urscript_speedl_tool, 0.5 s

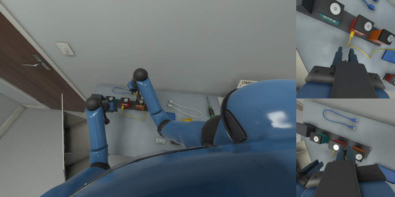R -104 600 465, -29 92 26, 90 17 39, 11. L -237 657 339, 13 93 33, 99 -16 6, 23. Base. Head -22 56. Camera 1580, 0 83 55, 100 0 0

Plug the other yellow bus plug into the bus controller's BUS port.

speedl(in_tool([-0.097, -0.173, 0.048, 1.00, 0.32, 0.32]), a=5) # right
rq_move(255) # right
speedl(in_tool([0.008, 0.062, -0.082, -0.93, -0.02, -0.45]), a=5) # left
rq_move(193) # left
set_base([0.000, 0.000, 0.000])
set_head([0.00, 0.00])
